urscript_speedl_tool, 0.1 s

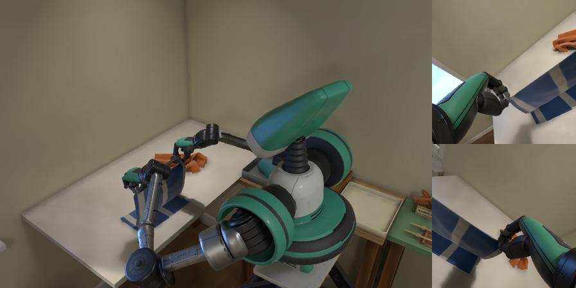R -146 860 1301, -19 97 14, -80 -23 55, 0, tips 16 44 122, 23 55 124, 6 55 124, -10 43 56, -22 42 51. L -290 861 1108, -18 97 15, 74 23 -63, 0, tips 15 -43 122, 23 -56 124, 6 -54 123, -10 -43 56, -22 -42 51. Base. Camera 1072, 0 51 86, 100 0 0

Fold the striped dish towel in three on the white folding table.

speedl(in_tool([0.003, -0.010, 0.011, 0.02, 0.02, 0.00]), a=5) # right
rq_move(255) # right
set_thumb([0.000, 0.000, 0.000]) # right
set_index([0.000, 0.000, 0.000]) # right
set_middle([0.000, 0.000, 0.000]) # right
set_ring([0.000, 0.000, 0.000]) # right
set_little([0.000, 0.000, 0.000]) # right
speedl(in_tool([0.000, 0.009, 0.012, -0.02, 0.03, -0.01]), a=5) # left
rq_move(255) # left
set_thumb([0.000, 0.000, 0.000]) # left
set_index([0.000, 0.000, 0.000]) # left
set_middle([0.000, 0.000, 0.000]) # left
set_ring([0.000, 0.000, 0.000]) # left
set_little([0.000, 0.000, 0.000]) # left
set_base([0.000, 0.000, 0.00])
